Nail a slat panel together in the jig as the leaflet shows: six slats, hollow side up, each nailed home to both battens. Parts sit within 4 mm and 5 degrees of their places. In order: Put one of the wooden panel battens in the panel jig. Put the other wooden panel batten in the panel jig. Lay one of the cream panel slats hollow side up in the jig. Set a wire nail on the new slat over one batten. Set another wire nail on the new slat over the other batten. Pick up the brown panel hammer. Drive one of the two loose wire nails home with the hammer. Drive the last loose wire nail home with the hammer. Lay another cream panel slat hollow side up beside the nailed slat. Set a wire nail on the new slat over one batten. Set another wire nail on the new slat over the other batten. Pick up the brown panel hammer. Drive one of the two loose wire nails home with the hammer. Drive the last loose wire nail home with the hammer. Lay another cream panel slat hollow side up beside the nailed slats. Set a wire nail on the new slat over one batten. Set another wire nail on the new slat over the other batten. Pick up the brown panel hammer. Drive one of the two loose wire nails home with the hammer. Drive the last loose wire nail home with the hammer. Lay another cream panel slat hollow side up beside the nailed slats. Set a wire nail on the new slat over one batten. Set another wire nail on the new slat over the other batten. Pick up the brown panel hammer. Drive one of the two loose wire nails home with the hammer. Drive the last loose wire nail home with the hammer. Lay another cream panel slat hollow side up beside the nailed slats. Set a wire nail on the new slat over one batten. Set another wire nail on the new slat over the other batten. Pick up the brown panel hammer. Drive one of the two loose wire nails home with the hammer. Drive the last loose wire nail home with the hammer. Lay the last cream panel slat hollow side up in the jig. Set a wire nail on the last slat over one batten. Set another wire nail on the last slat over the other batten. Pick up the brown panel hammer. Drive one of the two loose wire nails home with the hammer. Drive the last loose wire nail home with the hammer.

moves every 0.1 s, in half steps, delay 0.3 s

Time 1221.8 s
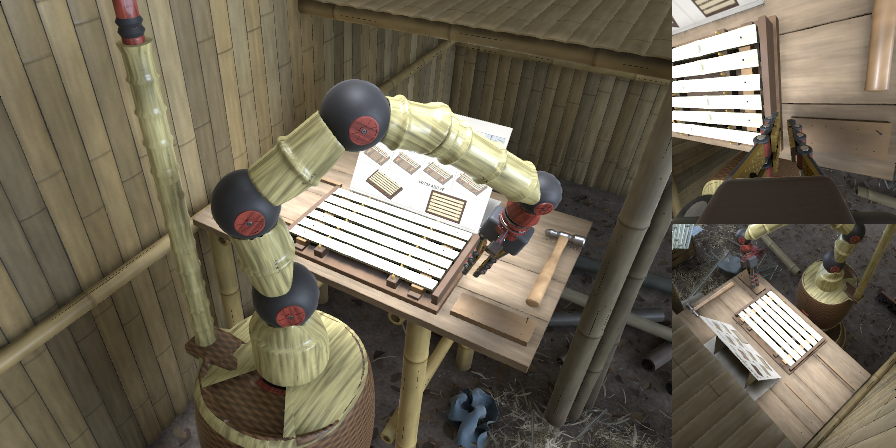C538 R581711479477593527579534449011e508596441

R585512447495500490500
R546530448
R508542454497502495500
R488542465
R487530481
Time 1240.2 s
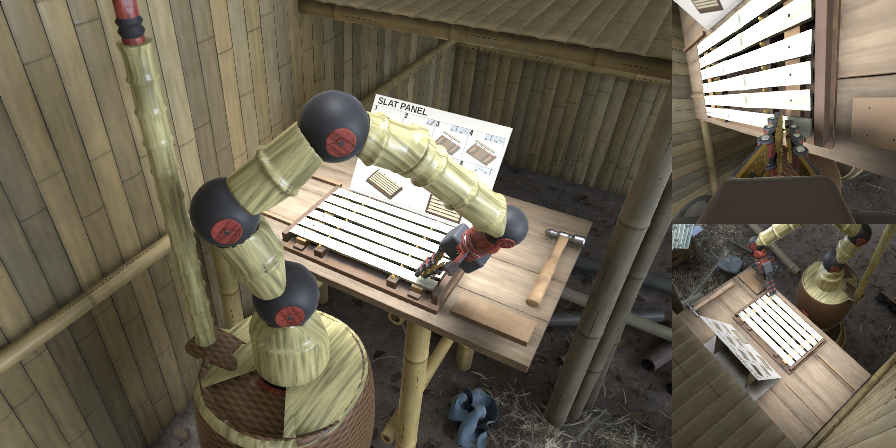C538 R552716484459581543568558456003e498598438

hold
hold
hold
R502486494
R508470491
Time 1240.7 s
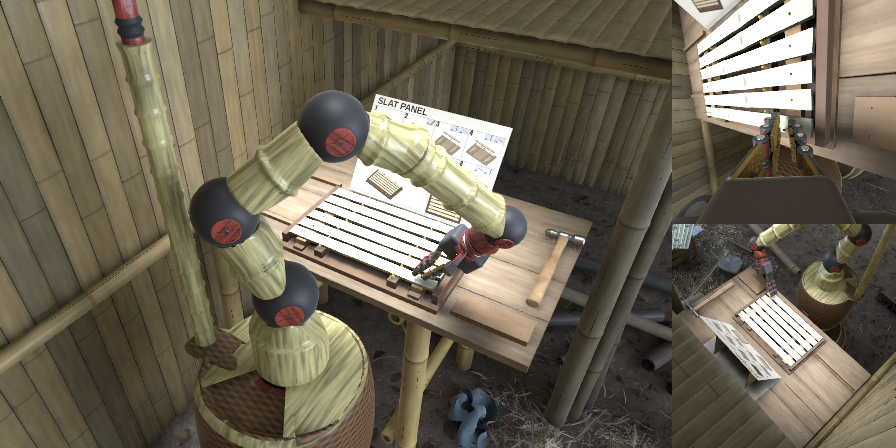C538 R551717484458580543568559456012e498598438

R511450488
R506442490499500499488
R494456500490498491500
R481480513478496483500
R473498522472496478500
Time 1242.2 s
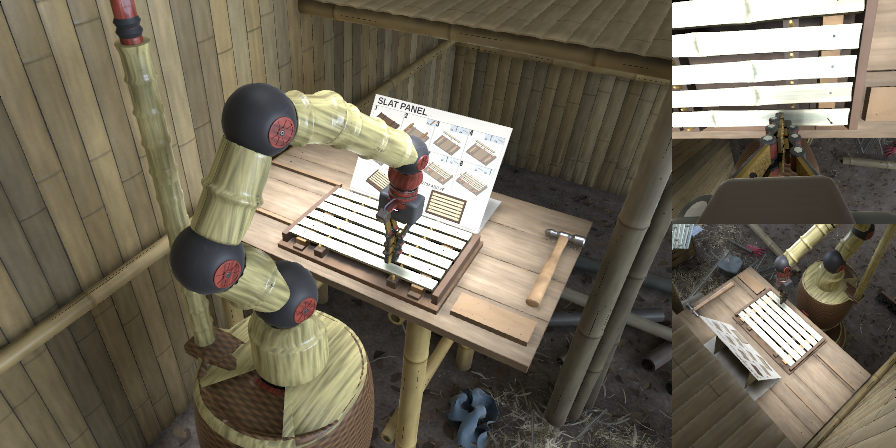C538 R532713497497600502583504445000e471592431

R500516497
R500506497
hold
hold
hold
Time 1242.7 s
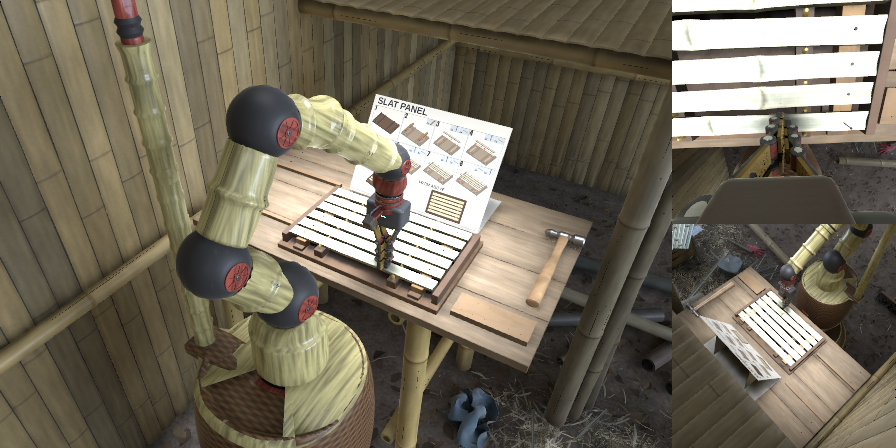C538 R529719499500600500584500445000e472593432

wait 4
R500500500
R501500501
R503500503
hold
hold
hold
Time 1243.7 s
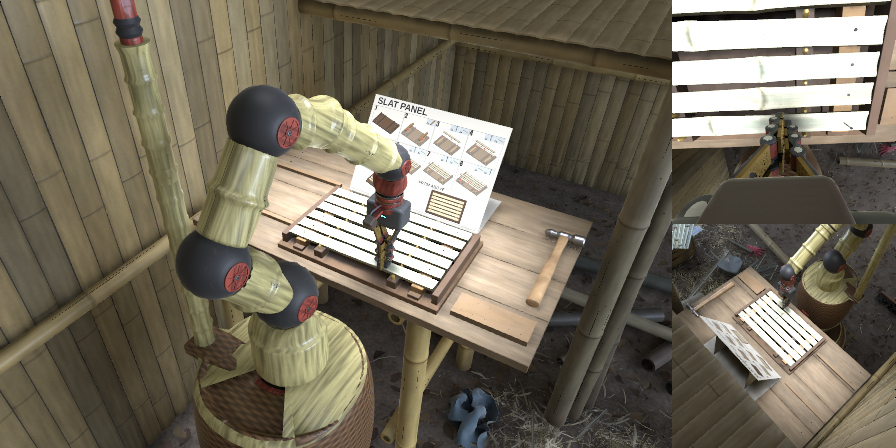C538 R529719499500600500584500445000e472593432

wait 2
R503486503
R507468507500500500536
R524444518
R541434526
R571450520
R597474508
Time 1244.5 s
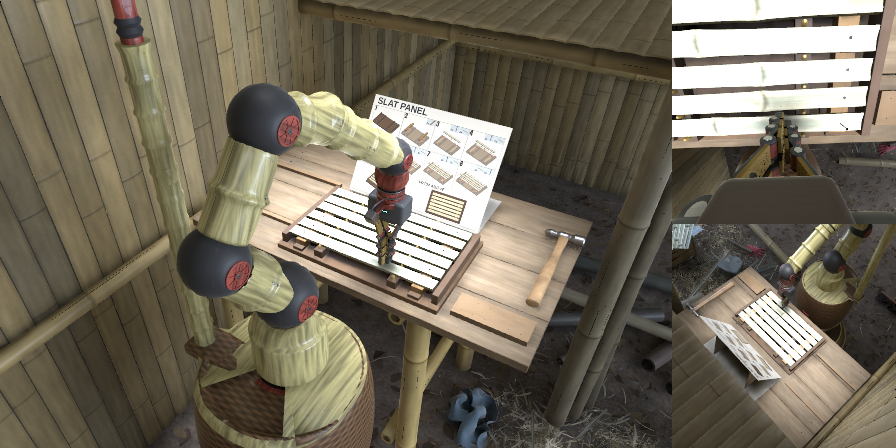C538 R530717500500600500584500445000e472593432

R610488499500502500500
R613492496
R612494494
R612494494
R613494496
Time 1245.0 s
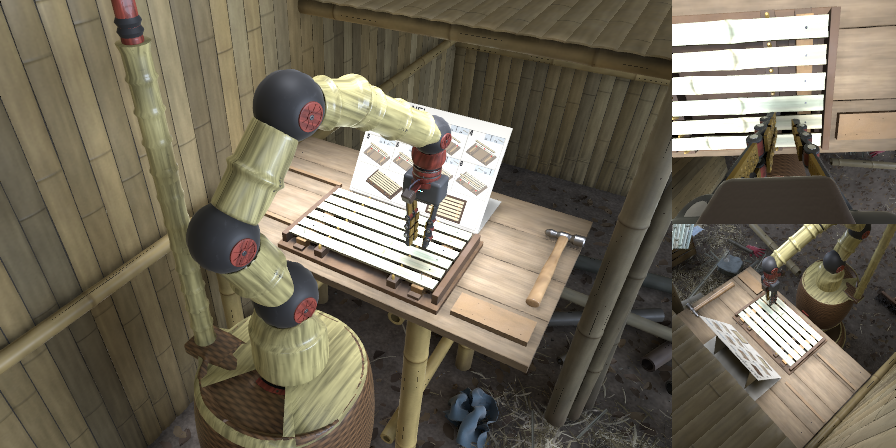C538 R552707504499600500583501444029e481591440

R613494499
R612496503
R610500509
R609504516
R608508523
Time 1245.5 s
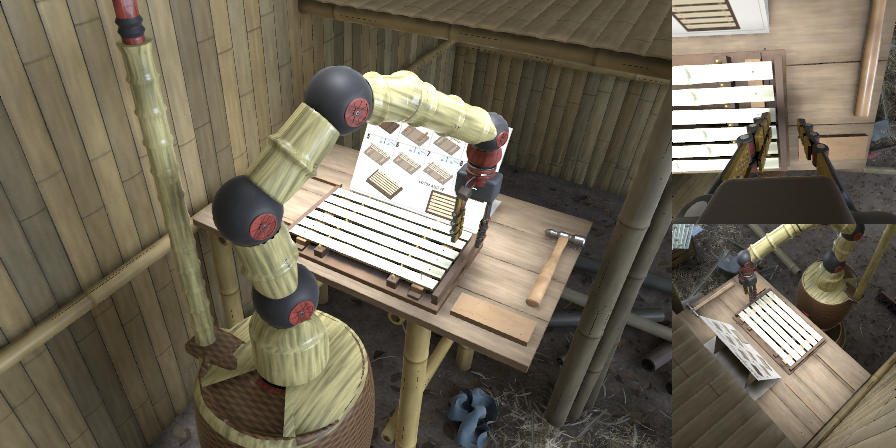C538 R582705504499600500583501444042e500594451

R608510529501502499500
R604512533
R604512536
R603512538
R601512536
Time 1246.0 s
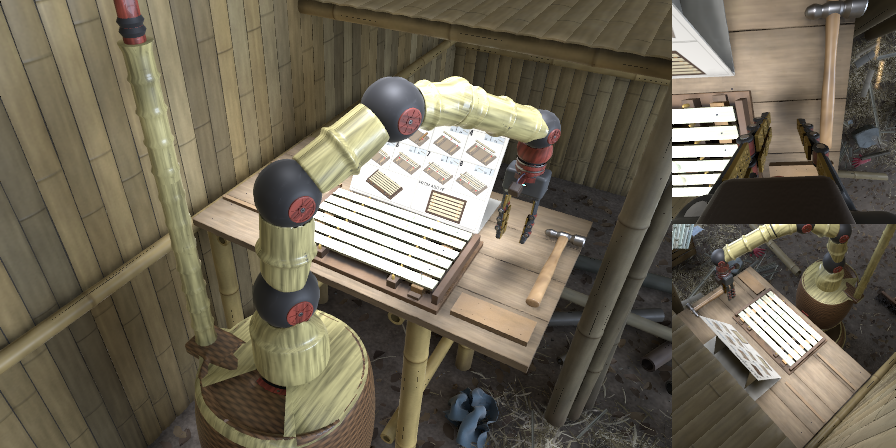C538 R610708510498600500583501444042e522602461

R600514538
R593518537
R582522535
R556528528
R530528521
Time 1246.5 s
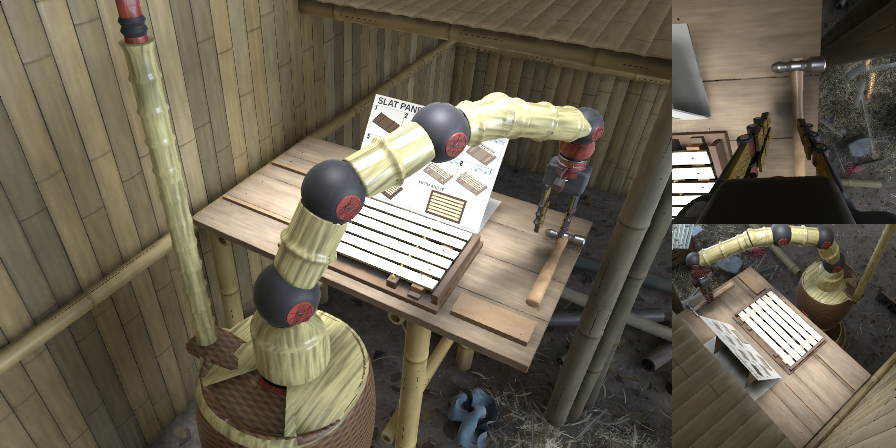C538 R637711520498600500583501444042e545619471

R509516511
hold
hold
R496498499
hold
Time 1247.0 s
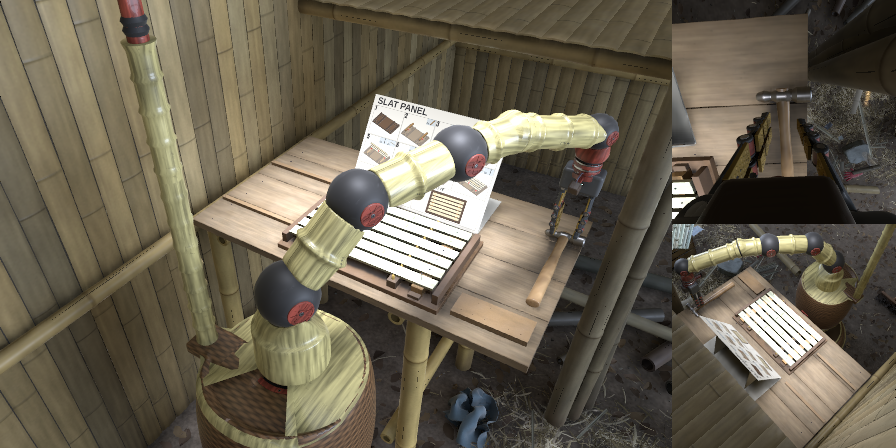C538 R648718526499600500583501444042e556633477

hold
hold
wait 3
R494494500
hold
hold
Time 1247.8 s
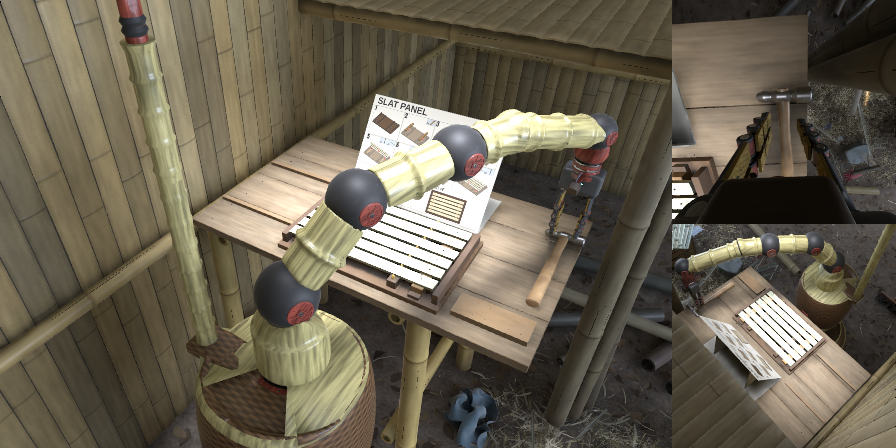C538 R648718526499600500583500444042e556633477

hold
R503512500
R506530500
R504542501500498500500
R500542500
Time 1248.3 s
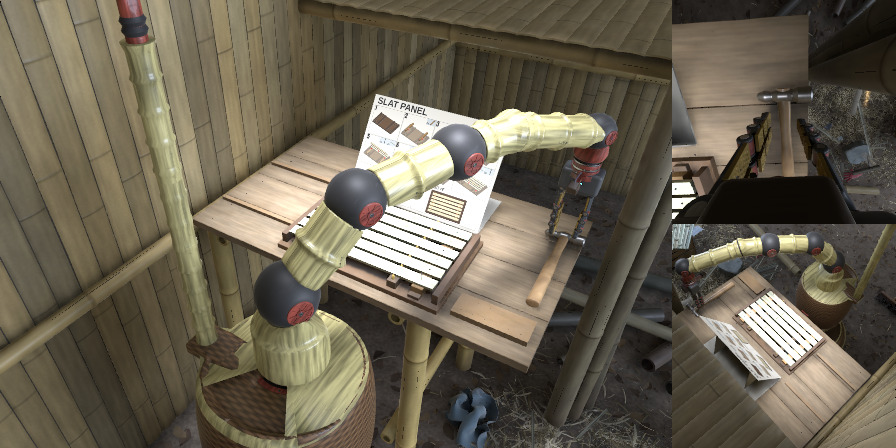C538 R648718526500600500583500444042e556633477

R497536500
R496530499
R496516499
hold
hold
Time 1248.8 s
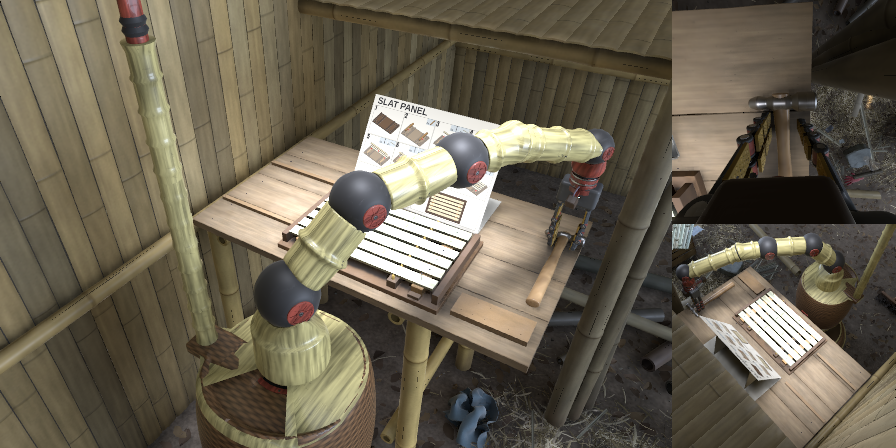C538 R649729526499600500583501444042e558638478

R499494499500500500460
R499496499500500500460e502530504
R499496499500500500460
Re502522504
R496496499499500499460
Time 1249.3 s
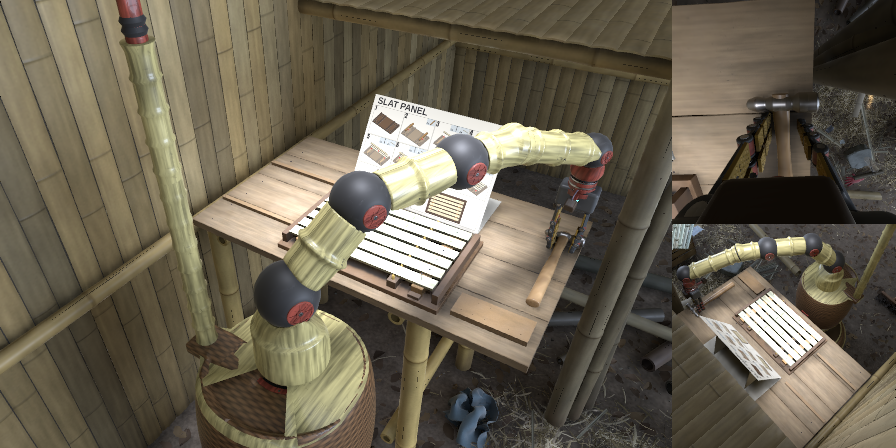C538 R649730526499600500583501444042e558639478

hold
hold
hold
hold
hold
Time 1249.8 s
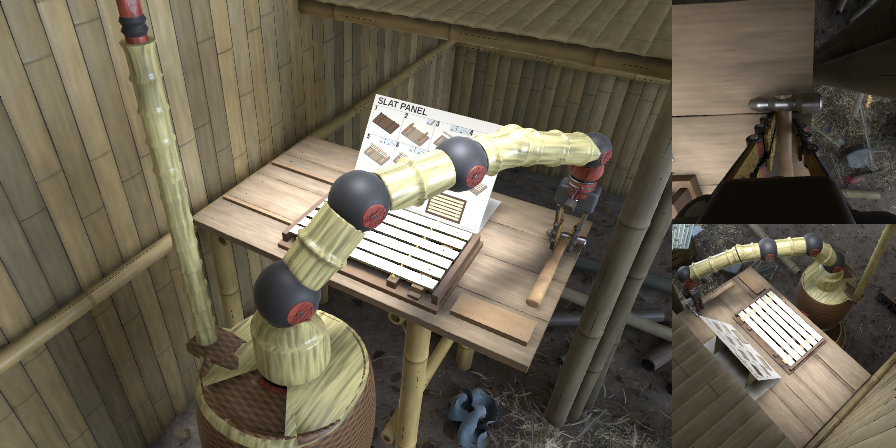C538 R649730526500600499583500445024e558640478

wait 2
R497476500
R496454499503502500500
R490422494504502501500
R475406486507502507500
R459416477512506516500
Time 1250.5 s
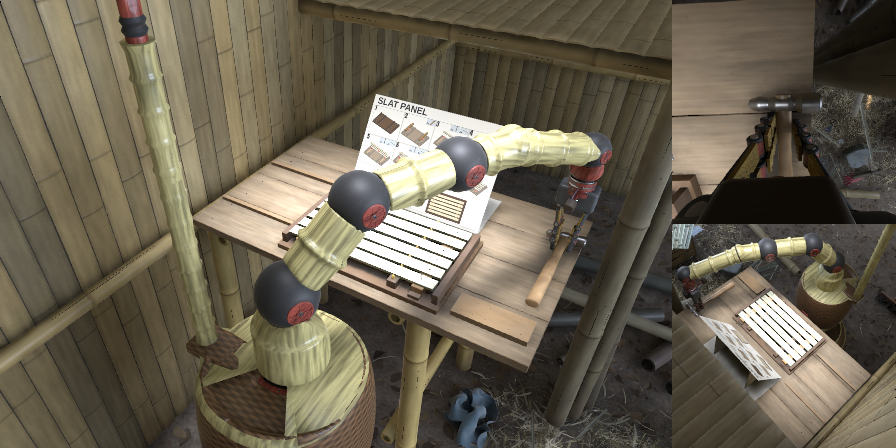C538 R649730526499600499583500445024e558640478

R446438471519510524500
R438454467523510528500
R435454464523510528500
R431452463523510528500
R431452463523510528500
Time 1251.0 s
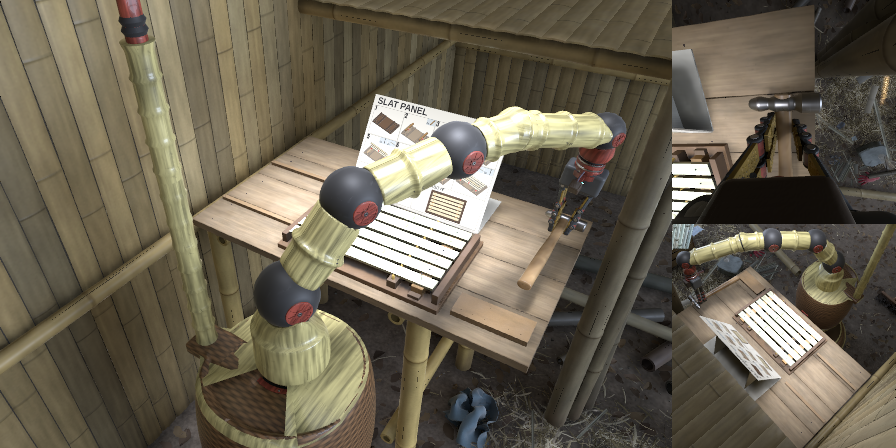C538 R642712522490599509580514441024e554628471

R433454465522510530500
R433458465522510530500
R431462466523510528500
R428464466526510525500
R427466468527514521500
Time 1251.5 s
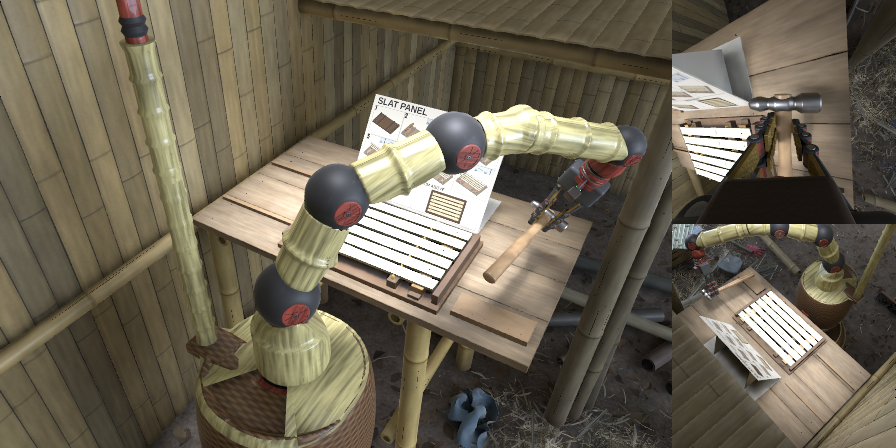C538 R626703514470591529569542440024e549617458

R426470466528516517500
R424474468531518514500
R423476469531518514500
R423478469529518515500
R424478471528518514500
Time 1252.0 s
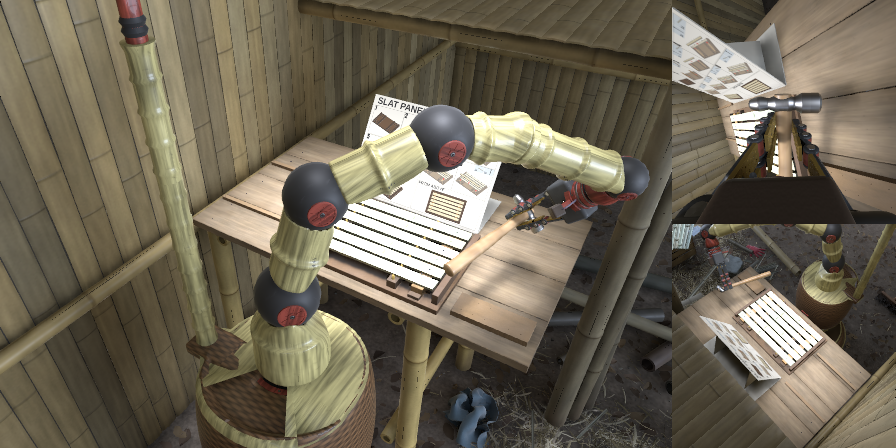C538 R609695506457574552551568446024e539608446

R424480471529518512500
R422480471531516514500
R422480471531516514500
R423480469531516514500
R423478469531518514500
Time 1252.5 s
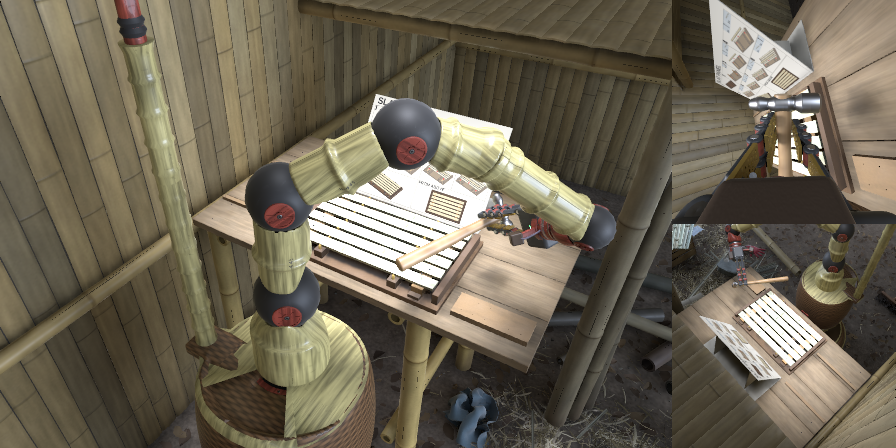C538 R587690497463549579533586462024e523601436

R423480469529518512500
R423480469529516512500
R424480471532516512500
R424480471532516512500
R424480471529516512500
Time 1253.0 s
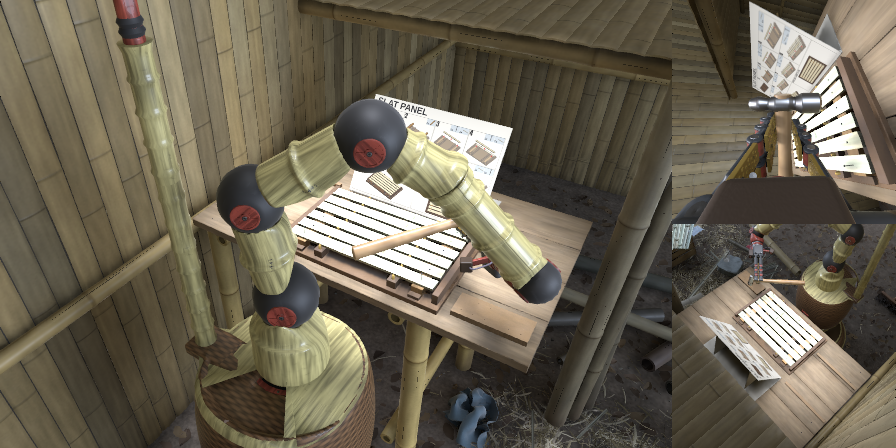C538 R567686489474521594517597483024e510598430

R424480471529516512500
R429480472529514512500
R443484477525510508500
R461488484516506506500
R480492493509502502500
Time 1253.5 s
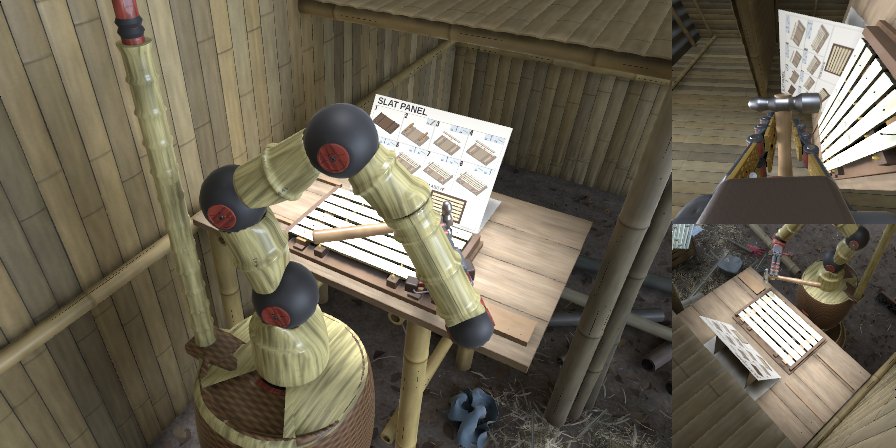C538 R548681481490493599506600507024e500598426

hold
hold
hold
hold
hold
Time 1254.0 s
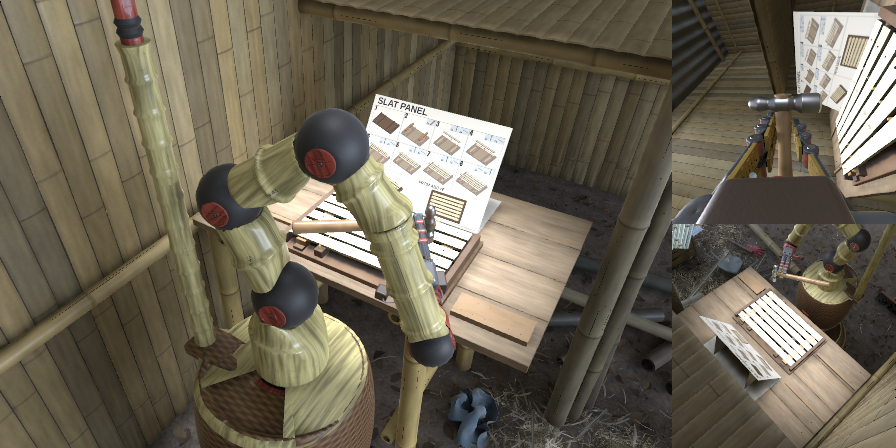C538 R539679478497480598502598520024e498600425

hold
hold
hold
R499498499
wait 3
R501628523470502500500
R501718535449502500500
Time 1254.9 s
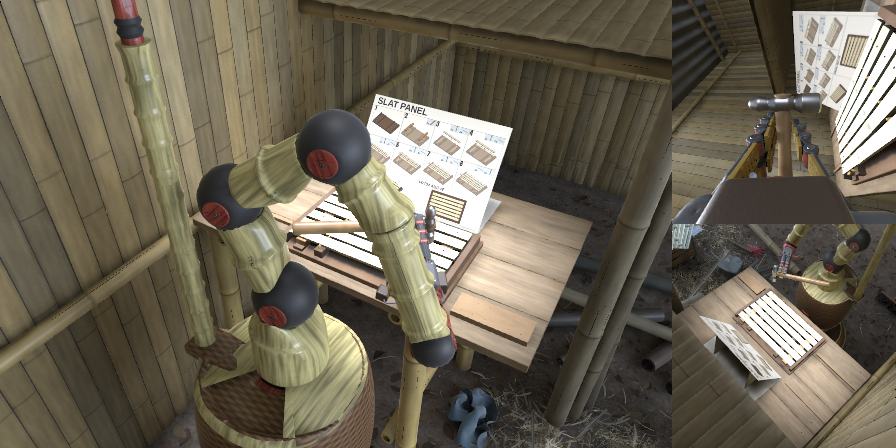C538 R539680478497480598502598520024e498600425

R498560511489502501500
R497358476528502501500
R491450489503500500500
R491632519469498499500
R502542507499498501500
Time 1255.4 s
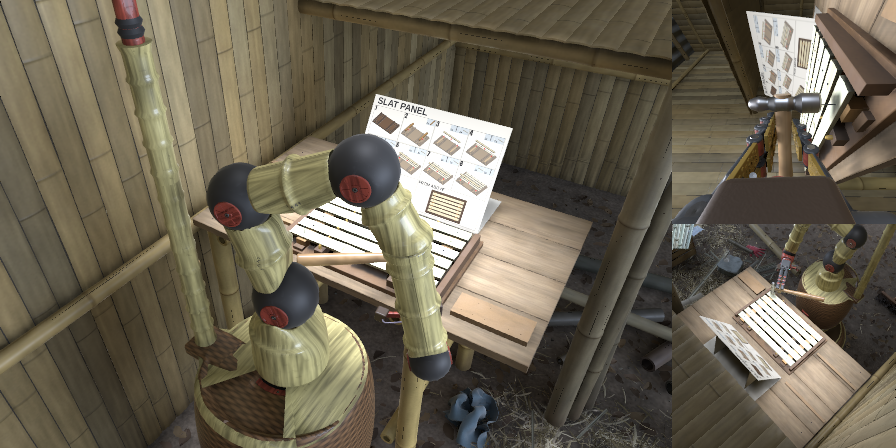C538 R540703482498495600502600505024e507608423

R503362479533500502500
R494452489504500498500
R488630519470500498500
R499540507499500502500
R501338474537500503500
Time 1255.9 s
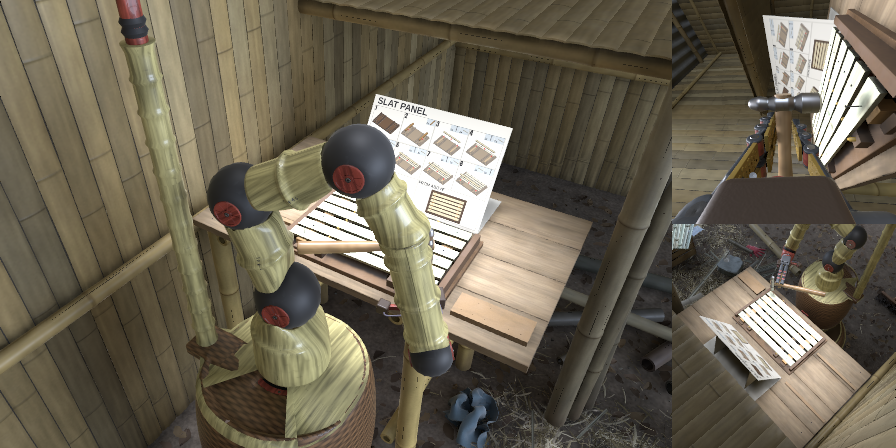C538 R541691480498489599501599511024e503602424

R492316466535498499500
R486416485
R500482497
R504494498504500501500
R500494497
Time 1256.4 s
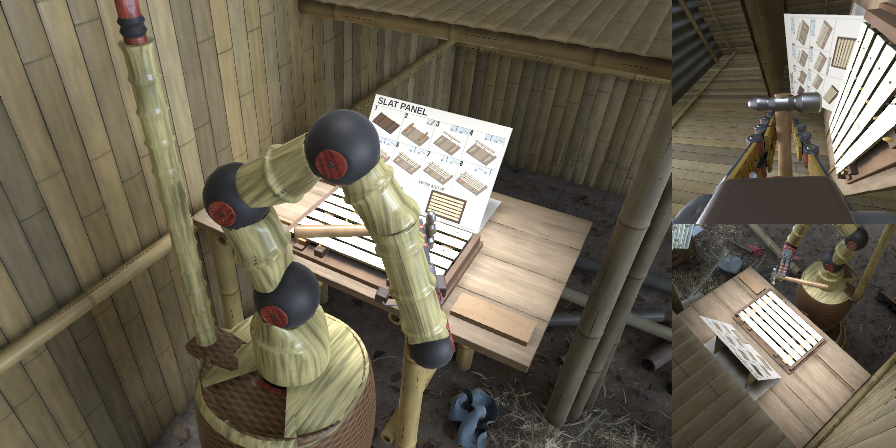C538 R539681478498483599502599517024e499598424

hold
Re450520517
hold
hold
R497496500
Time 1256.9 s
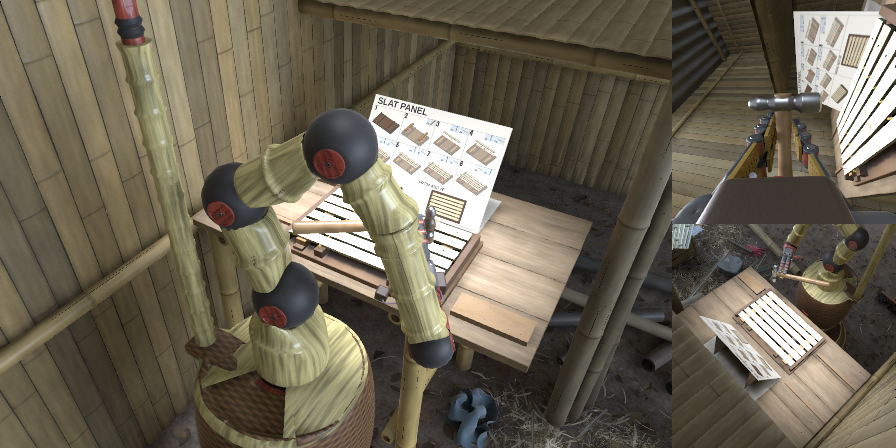C538 R539680478497479598502598521024e500599424

hold
R496498496
R494522498494500500500
R498632517466500499500
R502708531448500499500
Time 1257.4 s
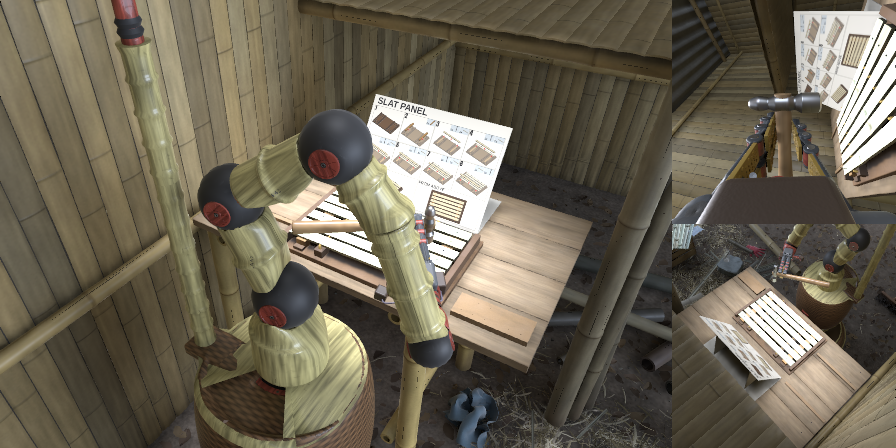C538 R539680478497479598502598521024e499600425

R499550507489500501500
R497358476530500502500
R494452489503500500500
R491630519470500498500
R499540507499500501500
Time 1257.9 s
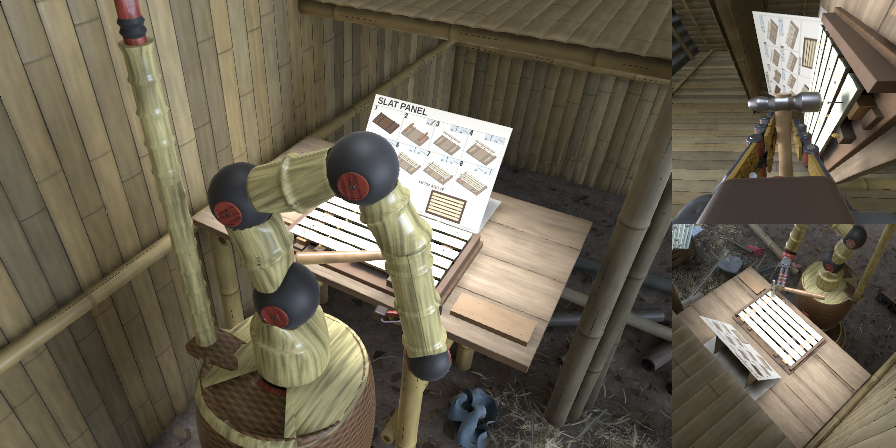C538 R539703481497496600502600504024e508607422

R500360479533500502500
R495452490503500500500
R490628518470500498500
R499538507499500502500
R503358479533500502500
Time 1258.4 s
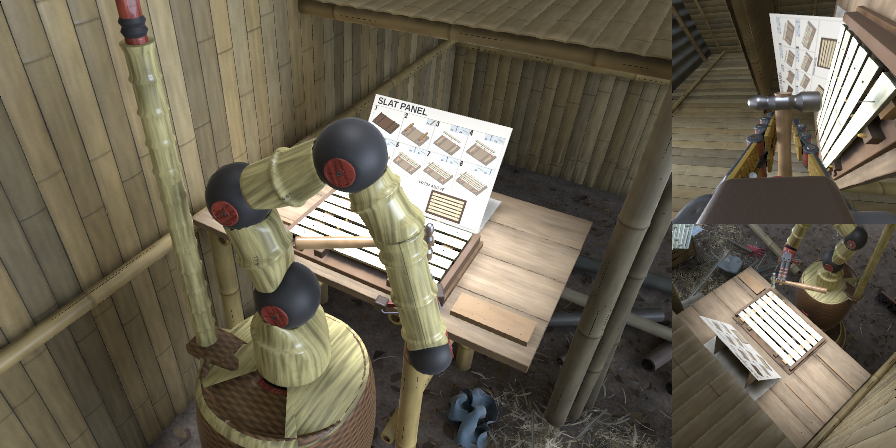C538 R539689479497489599502599511023e503602423

R496450489503500500500
R488628516470500498500
R498538506499500502500
R501358477531500504500
R496450489501500501500
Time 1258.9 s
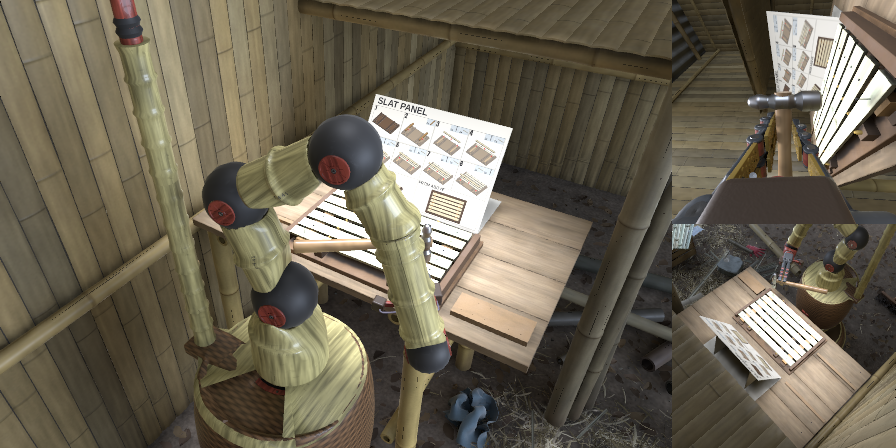C538 R537699480497497600503600503023e503601423

R488628519469498496500
R499536507497500500500
R501356477531500504500
R496450489501500501500
R488628516469500496500
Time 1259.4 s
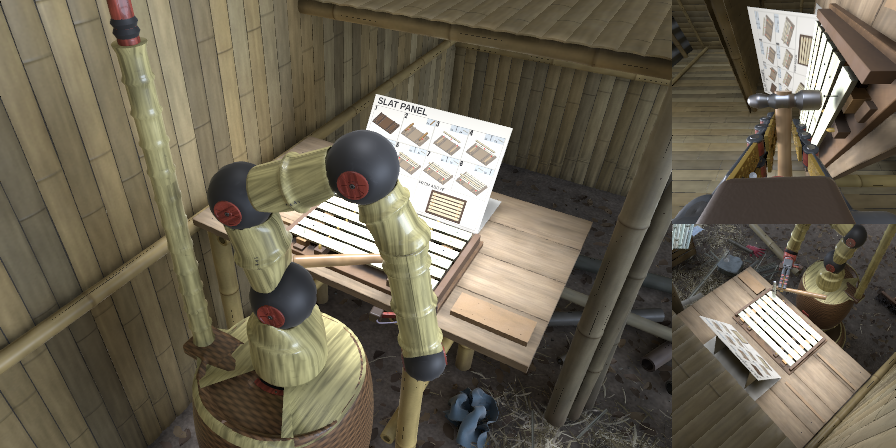C538 R537708482496499600504600501024e510607421

R498536506497500500500
R501334474537500503500
R495316469536498502500
R486414485
hold
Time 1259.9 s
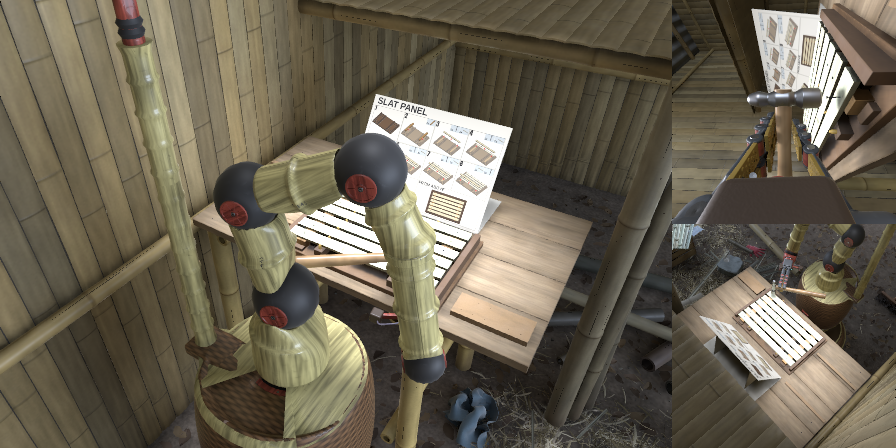C538 R538699480498493600502600507023e511607421

hold
Re433526524
hold
hold
Re435526522
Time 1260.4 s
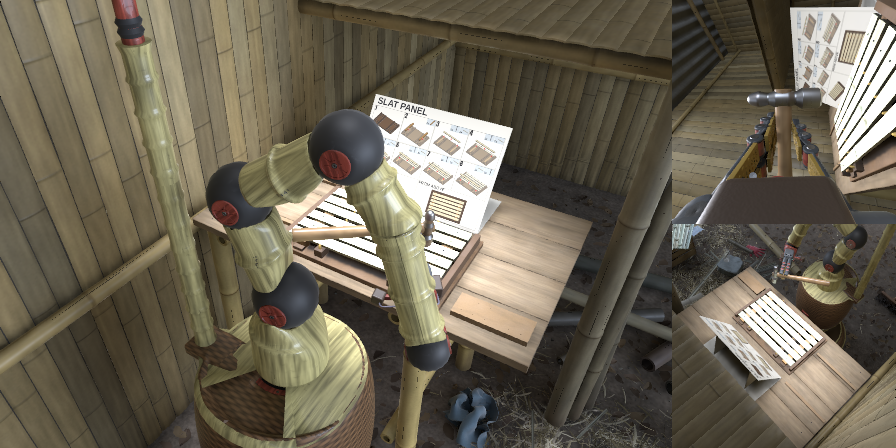C538 R537682478496480598501598520023e502599423

hold
hold
R501628520467502498500
R502720534442504497500
R499560510483502501500
R497358479526500501500
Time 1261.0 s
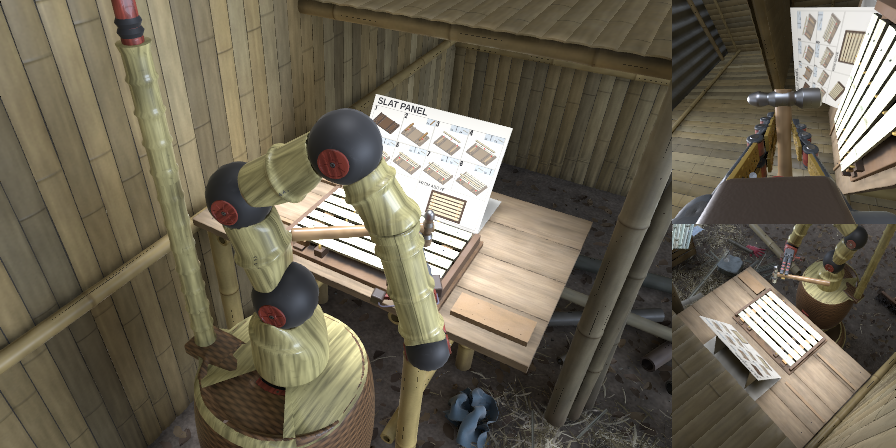C538 R537683478497483598502598518023e502599423

R492454491501500499500
R493634517470500498500
R500542506499500501500
R502360480531500504500e443458513
R495452490500500500500
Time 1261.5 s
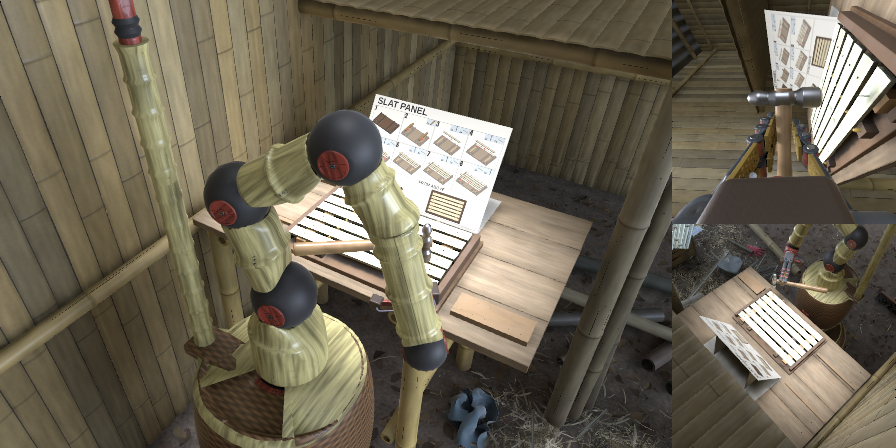C538 R537693479498496600504600504023e503599423

R487630518469498496500
R498540506497500500500
R502360480533500502500
R495452490501500501500
R491630516467500498500
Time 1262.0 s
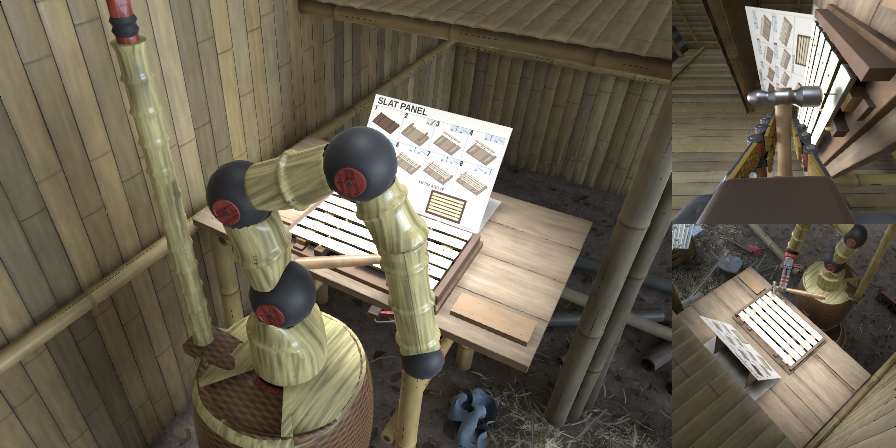C538 R536708482497501600504600499024e509605421

R498536506497500500500
R500356479533500502500
R496452489501500501500
R490630515467498498500
R498536506497498500500
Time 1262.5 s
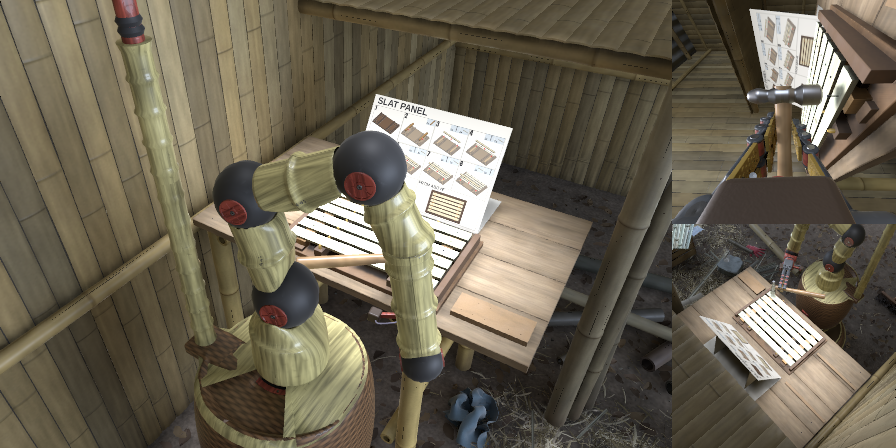C538 R537700480498495600502600505023e511607421

R502356480531500501500
R498452490501502501500
R488630516469500499500
R499538504497500500500e515528498
R501356477531500501500
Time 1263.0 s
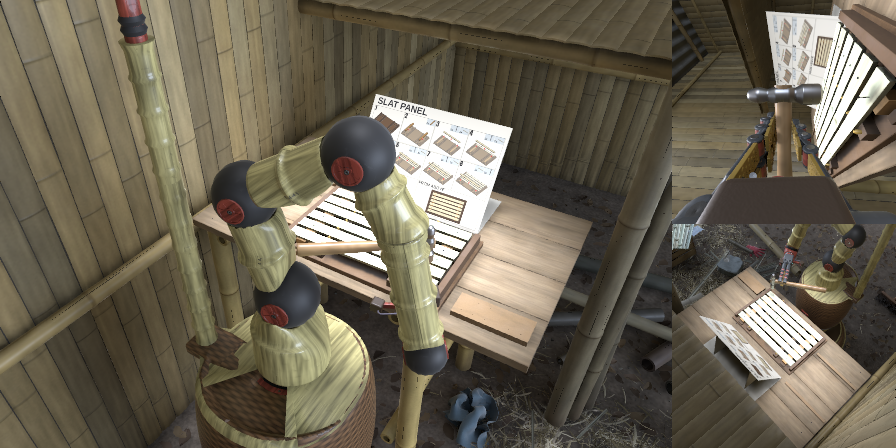C538 R537691479498491600503600509023e505601422

R495450490501500501500
R488630516470500498500
R499538504497500500500
R501358477531500501500
R496450489501500501500
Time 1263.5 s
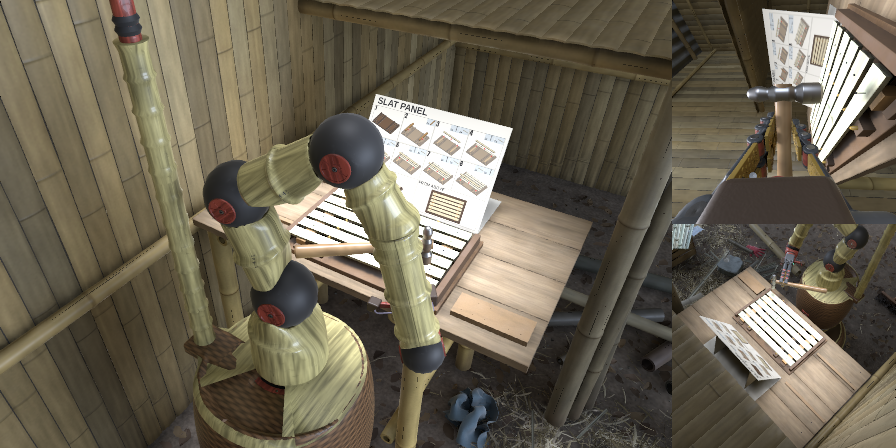C538 R535701480497499600504600501023e503600422

R491630516469500499500
R498538506497500500500
R500356479531500501500
R496450489501500501500
R491628516467500498500
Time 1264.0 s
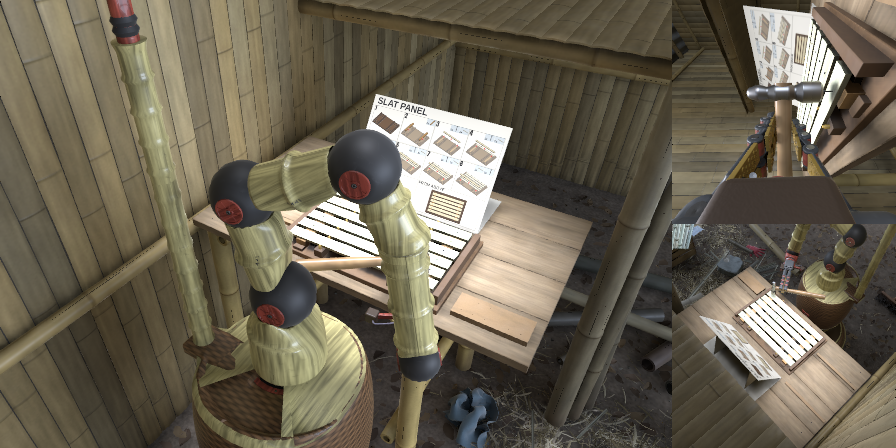C538 R535710482497501600504600499024e510606421

R499536504497500500500
R501356477531500501500
R496452489501500501500
R490628518470500498500
R498536506497500500500
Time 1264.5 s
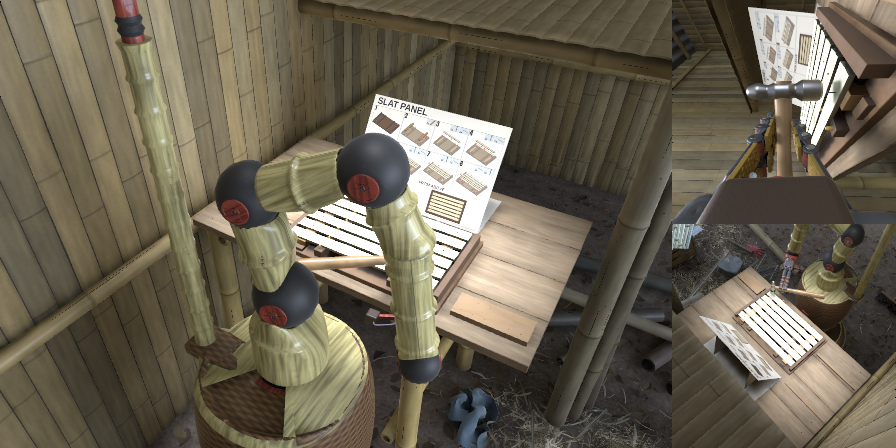C538 R536701480498495600502600505023e512607420

R501334474536500502500
R494316471534498501500e412430521
R486414485e464482511
Re504508498
hold
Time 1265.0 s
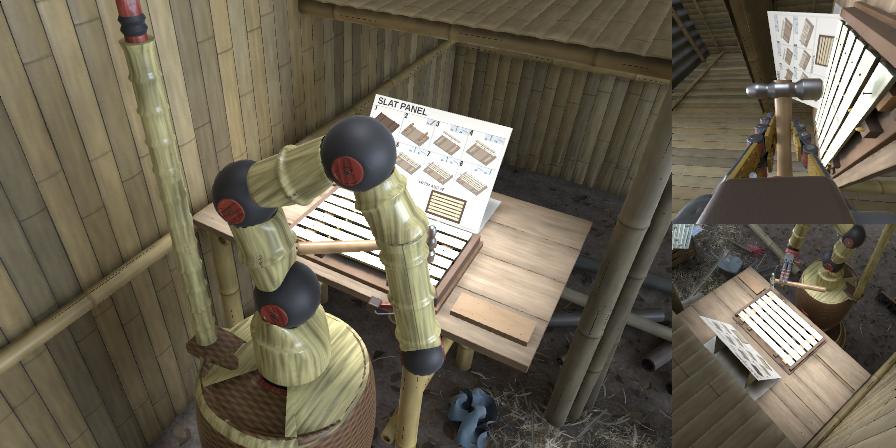C538 R536688478498488599502599512023e506601421

hold
R496494499
hold
hold
hold
